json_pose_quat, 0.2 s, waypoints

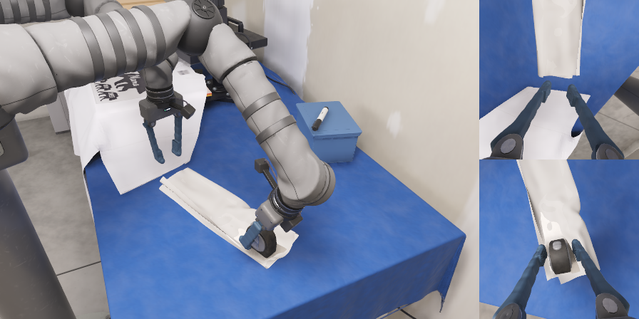R 435 -398 40, 1 44 -90, 100 -2 0, 56. L 416 -84 111, 0 0 -100, -100 3 0, 35. Camera 7 -785 664, 56 59 -59, 73 -69 1
{"right": {"position": [0.435, -0.398, 0.040], "rotation": [0.157, -0.697, -0.681, -0.162], "gripper": 0.056}, "left": {"position": [0.416, -0.084, 0.111], "rotation": [0.001, 0.696, -0.718, -0.002], "gripper": 0.035}}

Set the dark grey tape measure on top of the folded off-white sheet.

{"right": {"position": [0.435, -0.409, 0.063], "rotation": [0.156, -0.697, -0.681, -0.162]}}
